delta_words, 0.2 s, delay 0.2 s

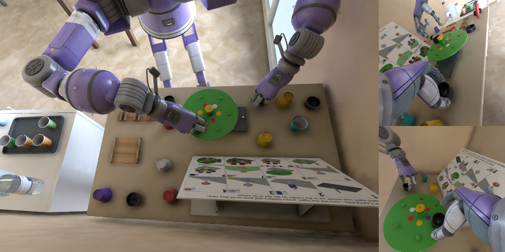R -66 596 259, 19 94 27, 83 -1 -56, 72, tips 15 4 124, 23 90 125, 6 90 125, -10 40 66. L 176 679 365, 0 100 0, 74 0 67, 41, tips 15 -18 124, 24 -73 125, 6 -73 125, -10 -40 61. Camera 721, -12 92 37, 99 13 0

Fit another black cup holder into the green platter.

R left 47 up 2 away 58 tipnear 7 ccw 23 tipleft 3 open 1t500499500i500501500m500501500r500500500 L left 51 up 61 near 28 tipaway 0 close 15t501479496i499510498m500511497r500499496
